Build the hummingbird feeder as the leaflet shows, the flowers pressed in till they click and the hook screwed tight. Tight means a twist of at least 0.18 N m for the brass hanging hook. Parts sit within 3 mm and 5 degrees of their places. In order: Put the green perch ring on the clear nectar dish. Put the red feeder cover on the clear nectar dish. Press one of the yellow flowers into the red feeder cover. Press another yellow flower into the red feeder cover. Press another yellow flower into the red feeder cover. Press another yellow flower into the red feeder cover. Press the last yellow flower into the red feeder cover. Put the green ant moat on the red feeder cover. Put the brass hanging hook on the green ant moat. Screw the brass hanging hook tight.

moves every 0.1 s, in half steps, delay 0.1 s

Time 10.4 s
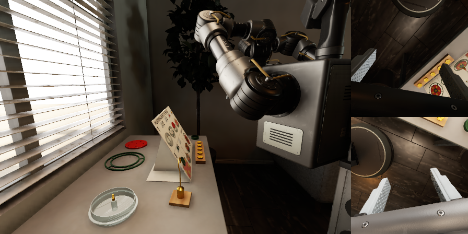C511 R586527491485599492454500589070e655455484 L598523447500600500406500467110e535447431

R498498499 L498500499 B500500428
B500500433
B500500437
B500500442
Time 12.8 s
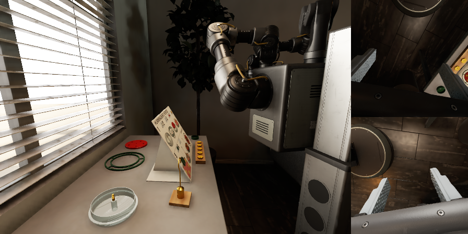C511 R606527514484599495471500596070e676455493 L611523468500600500401500484110e548447466

B536502575
L497500499 B538503577
B539503582
B540503583
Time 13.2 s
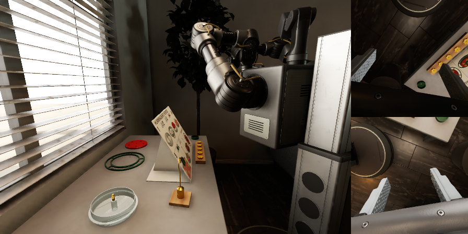C511 R578527522485599492451500587070e655455512 L592523478500600500406500465110e533447464

B540503584
R499498496 B542503587
B542503586
B542504587
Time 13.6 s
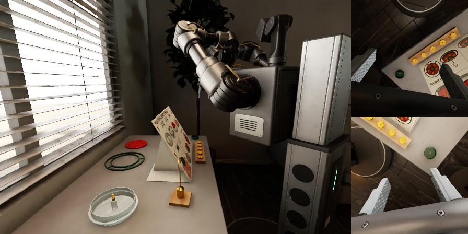C511 R538527523488599488429500571070e609455537 L563523485500600500420500440110e508447454

B541504586
B540503583
B540503580
B538503579
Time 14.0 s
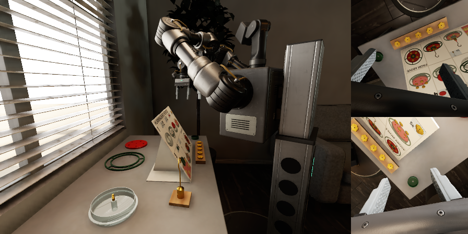C511 R507527516491599486416500554070e579455545 L539523484500600500435500424110e494447445

B536503574
B533503569
B531503564
B529502559
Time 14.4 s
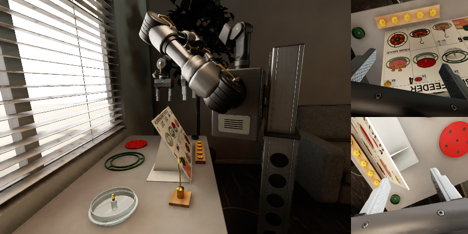C511 R478527503494599484406500534070e541455547 L517523479500600500453500412110e481447430

R502500501 B527502552
R501500503 B523502547
L502500501 B520502541
B516501534
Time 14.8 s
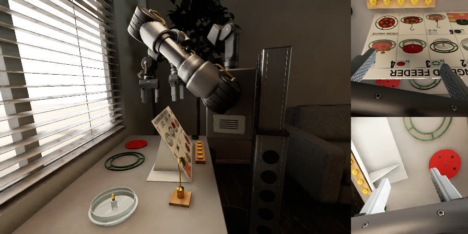C511 R458527489497599483402500518070e509455542 L500523472500600500468500405110e473447416

R503498500 B512501525
B509501520
B506501513
R502500501500502500500 L502500501
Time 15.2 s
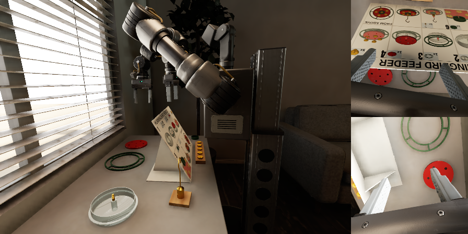C511 R452527484498599483401500513070e501455539 L495523469500600500473500404110e471447412

hold
hold
hold
hold
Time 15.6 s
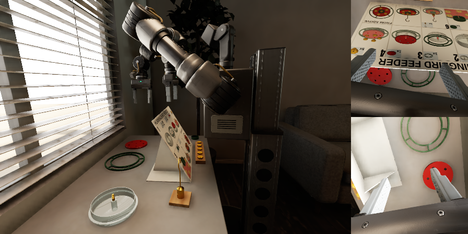C511 R452527484498599483401500513070e500455539 L495523469500600500473500404110e470447411

L498500499500460500460e522474490 B500500500
L500500500500418500460e527468486
L500498500500394500460
L503500500500390500460e508492494
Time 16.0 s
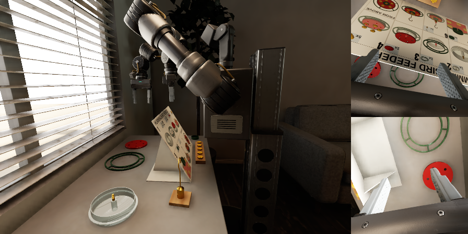C511 R452527484498599483401500513070e499455539 L495523469500600500517500402086e474444410

L498500499500392500460e510490495
L498500499500392500460
L500498500500392500460
L503500497500398500469
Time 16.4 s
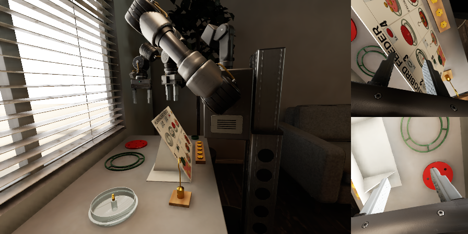C511 R452527484498599483401500513070e500455539 L495523469500600500579500439033e474443410

L502500473500430500500
L504502443500460500500
L500502411500476500500e481500421
L494504393500474500500e479502401
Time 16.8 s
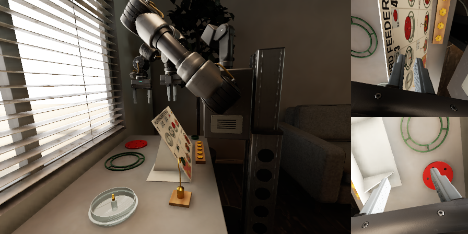C511 R452527484498599483401500513070e500455539 L495523462500600500595500469016e472444406

L478506390500468500500e478508390
L465510399500462500500e483514394
L452508417500460500500e499506399
L446504433498460499500e509502413
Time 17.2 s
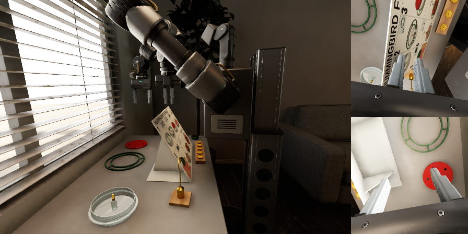C511 R452527484498599483401500513070e499455539 L491525441500600501600500492016e467446385

L439500451498460499500e513500432
L434500460497458500500e516498448
L429502466499458502500e511500459
L428506470499460502500e509500468
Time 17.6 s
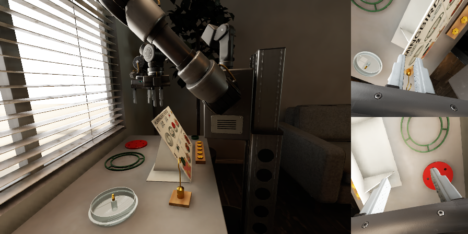C511 R452527484498599483401500513070e500455539 L478525432501600500598499520016e469446370

L425516473500460500500e502504476
L423528476499460502500e490514484
L419544484500458503500e473530495
L417558493500460503500e456548505
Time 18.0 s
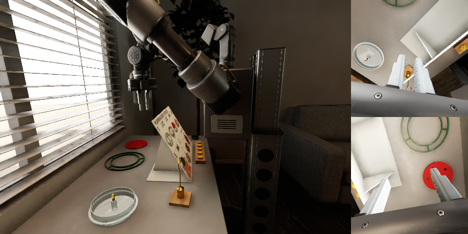C511 R452527484498599483401500513070e500455539 L464529426501600500589499546016e470448364

L416572500500460500500e447560513
L420584505500462500500
L423594511499466502500
L426598516500470503500
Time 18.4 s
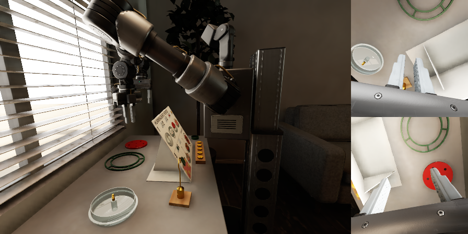C511 R452527484498599483401500513070e500455539 L447544426501600500573499568016e460458366

L431600520500472503500
L433602520500472503500
L435600521500472503500
L435600521502472501500e468568541
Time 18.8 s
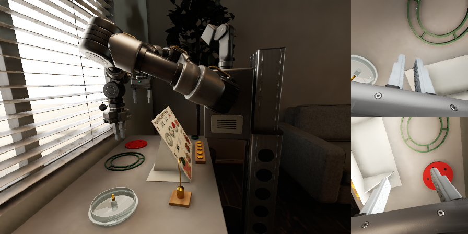C511 R452527484498599484401500513070e500455539 L432566430501600499556500583016e449476375

L435596521502472501500
L439590519502474501500
L449576517500478503500
L461558514500484503500
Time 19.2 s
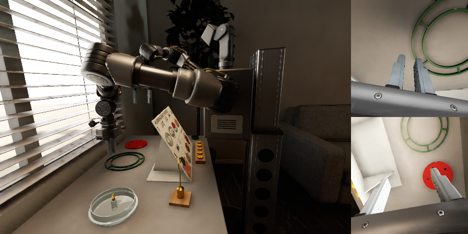C511 R452527484498599483401500513070e500455539 L421581432501600500542500591016e445485381

L478532510
hold
L500500503502500501500
L502500501
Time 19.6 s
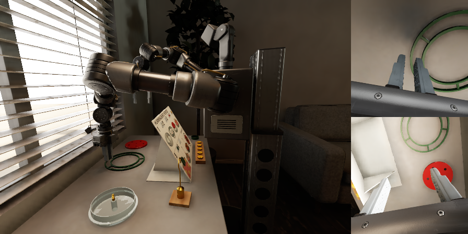C511 R452527484498599483401500513070e500455539 L417587434500600500537500593016e444492385

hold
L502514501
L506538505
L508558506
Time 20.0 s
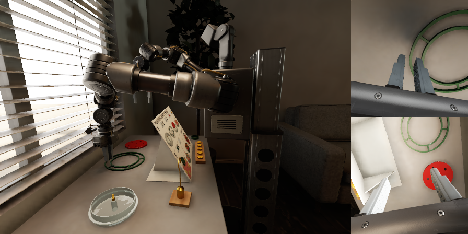C511 R452527484498599483401500513070e500455539 L417589434500600500537500593016e443492385

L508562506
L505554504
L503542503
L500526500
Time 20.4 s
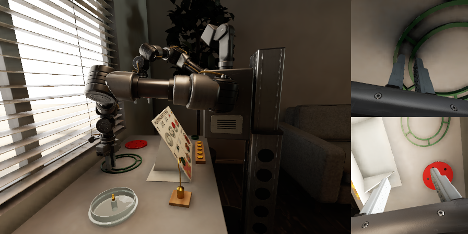C511 R452527484498599483401500513070e500455539 L419600435500600500537500593016e442500387

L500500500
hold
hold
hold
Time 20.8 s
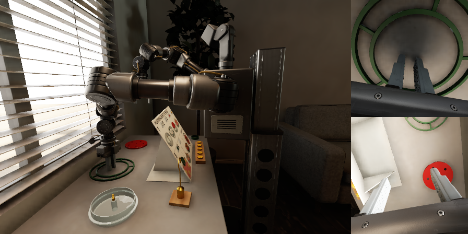C511 R452527484498599483401500513070e500455539 L419601435500600500537500593016e442501387

hold
L500476497
L498458490500498500500
L491458471500494500500
L486476449500490500500
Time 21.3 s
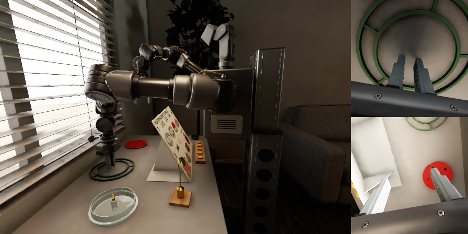C511 R452527484498599483401500513070e500455539 L418597434500600500536500593016e442498385

L480488425500486500500
L477494412500484500500
L481498418500486500500
L486498436498490499500
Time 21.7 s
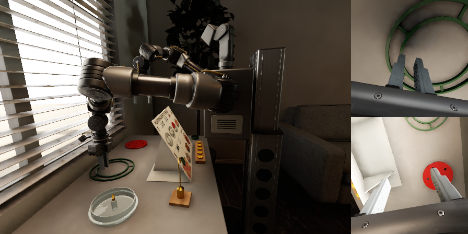C511 R452527484498599483401500513070e500455539 L415593421500600500528500596016e443496374

L493498462498494499500
hold
hold
hold
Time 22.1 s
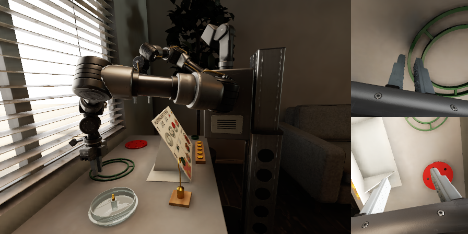C511 R452527484498599483401500513070e500455539 L413593413500600500524500597016e445496368

L500500500
L500510500
L499526502
L502536501
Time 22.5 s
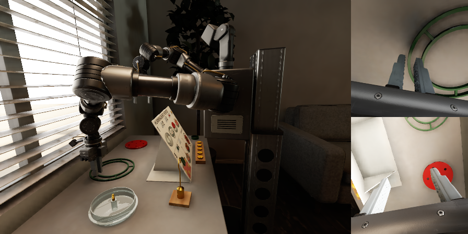C511 R452527484498599483401500513070e500455539 L413594413500600500524500597016e444497368

L502534501
L503530500
L500524500502500501500
L500518500
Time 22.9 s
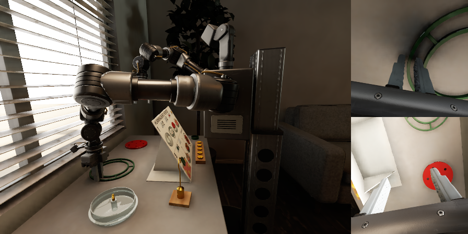C511 R452527484498599483401500513070e500455539 L413602413500600500524500597016e444502369

hold
hold
hold
L500500500500500500483
hold
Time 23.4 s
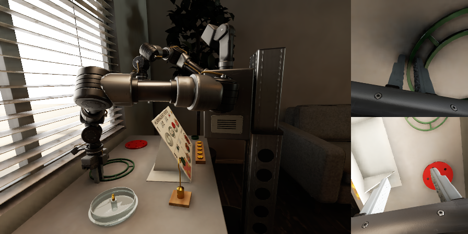C511 R452527484498599483401500513070e500455539 L413603413500600500524500597016e444503369

hold
hold
hold
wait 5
L502486501e502484501
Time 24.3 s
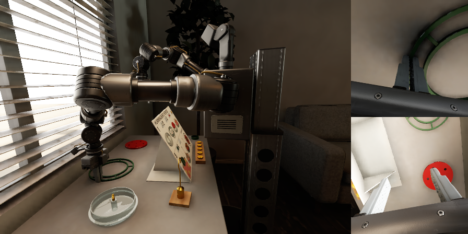C511 R452527484498599483401500513070e500455539 L413603413500600500524500597004e444503369

L500462500
L504434493
L509418477
L519422456
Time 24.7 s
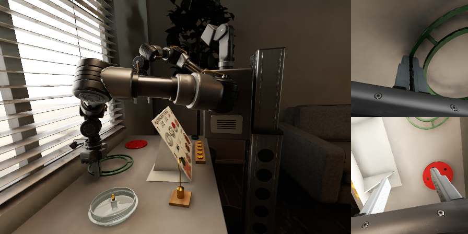C511 R452527484498599483401500513070e500455539 L413594412500600500524500597004e444498368

L528442430
L537466410
L540486397
L541500393e546500403
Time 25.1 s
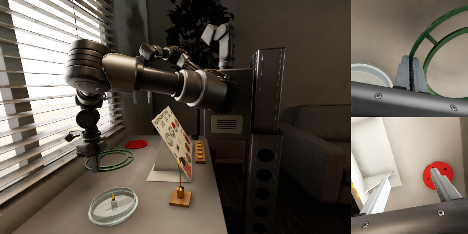C511 R452527484498599483401500513070e500455539 L420584395500600500524500597004e452490349

L540504395e551502406
L541504396500498500500e555506410
L545502394e562510408
L547500393
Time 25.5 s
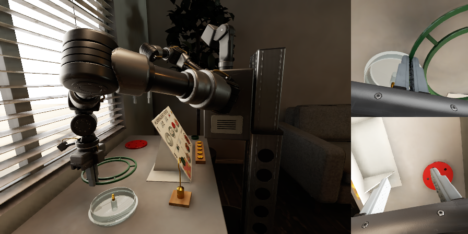C511 R452527484498599483401500513070e500455539 L429584374500600500523500597004e463491330

L542500394
L541502396
L540502397498498499500
L538502409
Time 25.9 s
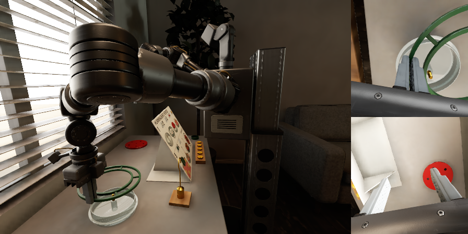C511 R452527484498599483401500513070e499455539 L437585353500600500523500597004e478496314

L530500428
L519498453
hold
hold
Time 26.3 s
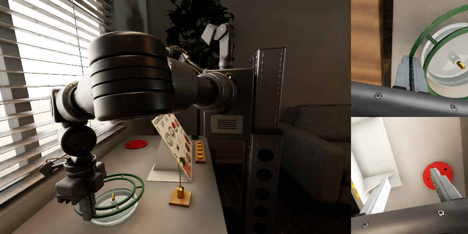C511 R452527484498599483401500513070e499455539 L441585343500600500522500598004e487500307

hold
hold
L499516504500504500500
L497534510500508500500
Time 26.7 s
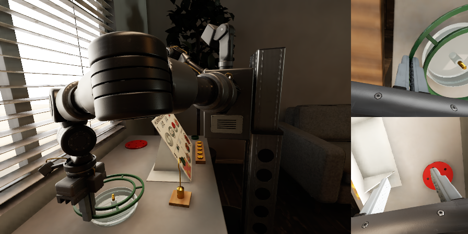C511 R452527484498599483401500513070e499455539 L441586343500600500523500597004e486500308

L497542510
L498536506502504501500
L500528503
L502524501
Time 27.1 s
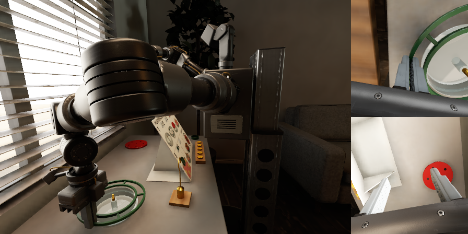C511 R452527484498599483401500513070e499455539 L440593345500600500526500597004e484502309

L500522500
L498520499e497516500
L498512499e500514500
hold
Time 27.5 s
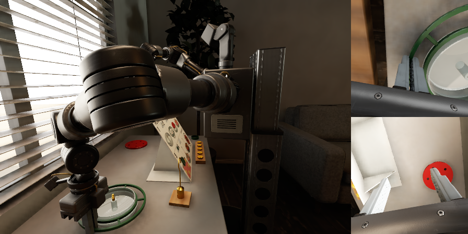C511 R452527484498599483401500513070e499455539 L440597345500600500526500596004e483503309

L500500500
hold
hold
R492520519 L502500501500500500515
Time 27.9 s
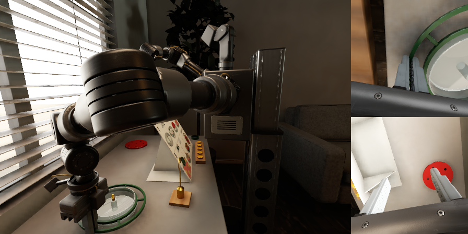C511 R452527484498599483401500513070e500455539 L440597344500600500526500596004e483504309

R483542538 L502500501500500500511
R475568560
R472578570 L499494502
R471586578 L499472502
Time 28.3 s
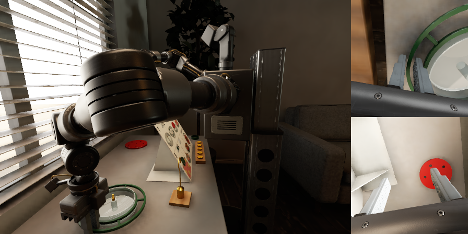C511 R448536492498599483401500513070e498460543 L440597345500600500526500596015e483504309

R471586580e488548545 L500448506500498500500
R470588579 L499436517500494500500
R471588578 L497440534501488498500
R471590575 L492460564501480498500
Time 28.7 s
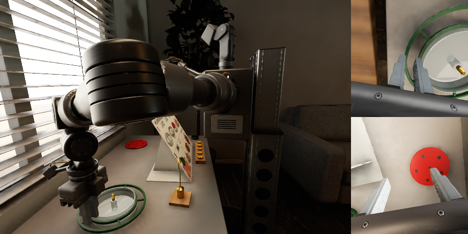C511 R442556509498599483401500513070e495472554 L440586348500600500522500597015e483500309

R469590576 L490480592504470498500
R470590579 L489498612504464498500
R472590579 L488508619504462498500
R472586576 L490508620504462498500
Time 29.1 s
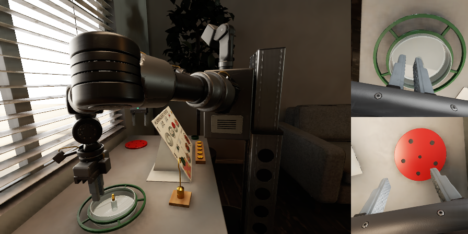C511 R436573524498599483401500513070e492485559 L438584368500600502500498600015e471496320

R472584573e488552505 L490506623504462498500
R475568560 L487504620504462498500
R482550545 L486504619505460497500e439492590
R491526526 L487504620505460497500e445494590
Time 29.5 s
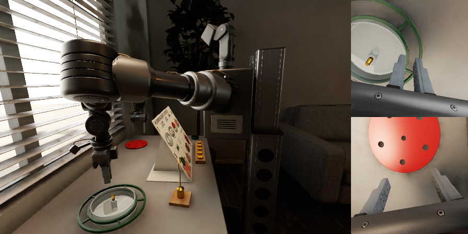C511 R431588537498599483401500513070e490494559 L435586392501600505474495596015e458495336

L488504619505460497500e449498594
R500500500 L490502620504462498500
L490504620504462498500
L487504623505462497500
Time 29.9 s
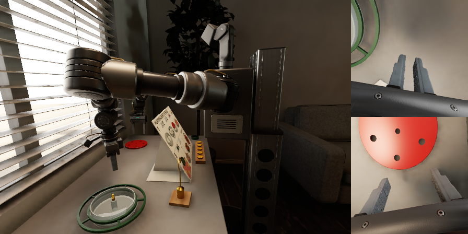C511 R431589538498599483401500513070e490495559 L433586415501600508449494586015e448495355

L486506625504460495500
L488504619504460495500
L491504616504462495500e483510601
L491502616504462495500e488510600
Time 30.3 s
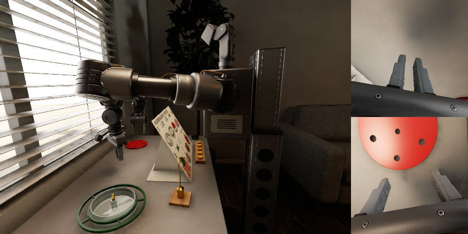C511 R430589538498599483401500513070e490495559 L431587439502599511428494569015e443498376

L488502616503462497500e494510605
L487502620504462495500
L486504625504462495500
L486504622504462495500
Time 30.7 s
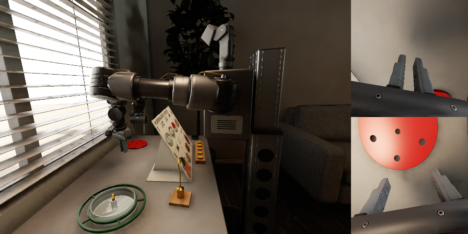C511 R431589538498599483401500513070e490495559 L428588460503599513414496551015e442500392

L490504620504462495500
L491504616504462495500
L491504610504464495500
L492504590503470497500
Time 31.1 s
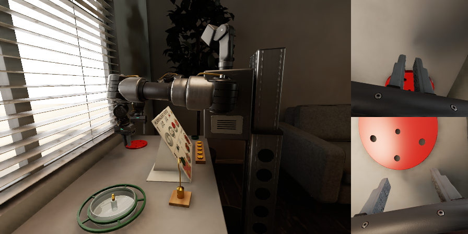C511 R431589538498599483401500513070e490495559 L426589483503599516404499527015e446504415

L493502567503478497500
L496502536503488500500
L497500513
hold
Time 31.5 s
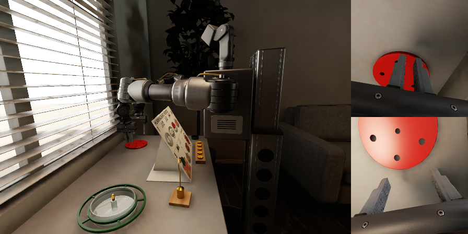C511 R431589538498599483401500513070e490495559 L425589495503598517401500513015e452507430

L498500499500500500500
hold
hold
hold
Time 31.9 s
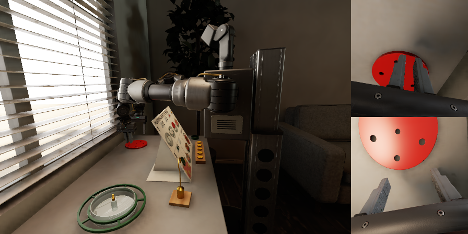C511 R431589538498599483401500513070e490495559 L425590495502598517401500513015e452508430

L501498498500500500540
L500498500500500500540
L500498500500500500540
L500500500500500500540
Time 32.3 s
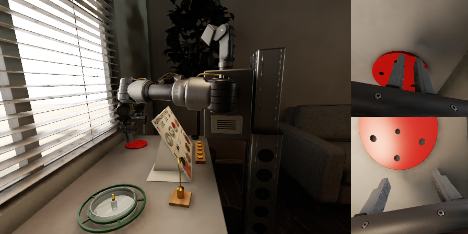C511 R431589538498599483401500513070e490495559 L425589495502598517401500513024e452508430

L500500500500500500539
hold
hold
hold
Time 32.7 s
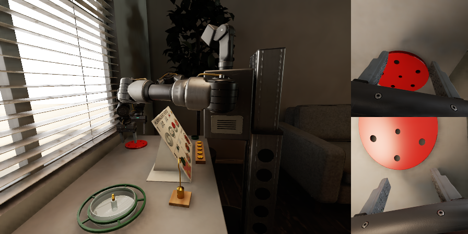C511 R431589538498599483401500513070e490495559 L425589495503598517401500513070e452508431

R503510500 L503510500
R506530502e501528511 L507528504
R509548505e501542514 L509546505
R507556504 L506554508
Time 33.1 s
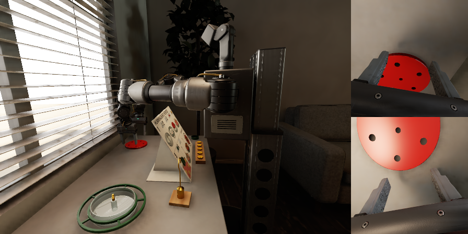C511 R431594538498599483401500513070e490500561 L426594496503598517401500513070e452510431

R504550498 L504550508
R501532490 L502532510
R499516486 L504516511
R499506486 L502504513
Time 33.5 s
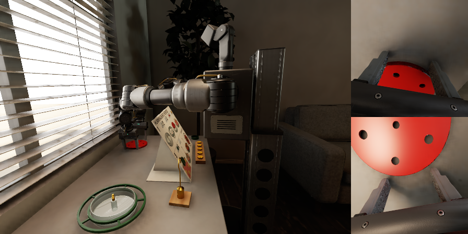C511 R432601537498599483401500513070e489504560 L426601497503598517401500513070e454515433

R499502489 L501502511
hold
R500500497
hold
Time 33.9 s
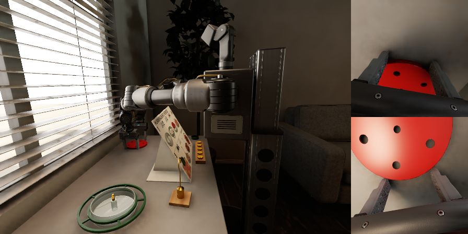C511 R432602536498599484401500513070e489505559 L427602499503599517401500514070e455516436

hold
R500472497 L499472502
R501444493 L500444497
R500418482499504502500 L495420485502504501500e483438470
R501418464497508500500 L492420467500508500500
R498432441498512499500 L481432445500512500500
